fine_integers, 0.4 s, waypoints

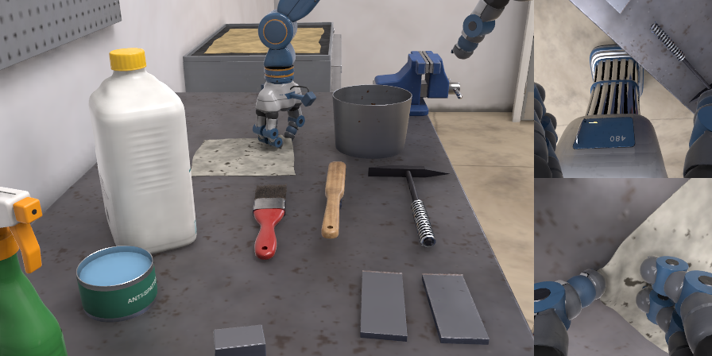R 359 -607 22, 0 0 -100, 100 9 0, 25, tips 0 -25 115, 15 22 117, -15 22 117. L 442 -70 279, 0 0 -100, 0 -100 0, 115, tips 0 72 116, 15 -71 117, -15 -71 117. Camera 1050 250 408, -55 -73 -40, -79 62 -3
35888,-60721,2215,-21168,-23204,48,2493,0,-2523,11516,1526,2229,11713,-1502,2231,11713,44176,-7018,27886,31410,-2,1,11460,0,7197,11557,1521,-7065,11729,-1519,-7065,11729

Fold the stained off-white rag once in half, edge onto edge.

36774,-60567,1902,-21162,-23204,0,1181,0,-1879,11548,1526,1468,11721,-1501,1469,11721,44224,-7066,27864,31415,-1,-1,11460,0,7197,11557,1521,-7065,11729,-1519,-7065,11729
